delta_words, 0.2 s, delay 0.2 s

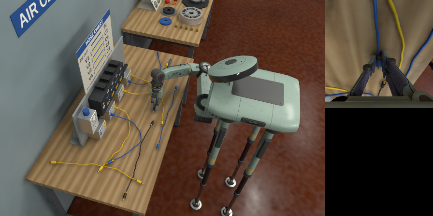R 14 1506 1282, -5 98 -20, 97 0 -23, 15. Base. Camera 1528, 3 76 64, 100 -4 0

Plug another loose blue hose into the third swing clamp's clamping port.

R left 5 up 15 away 1 cw 1 close 15
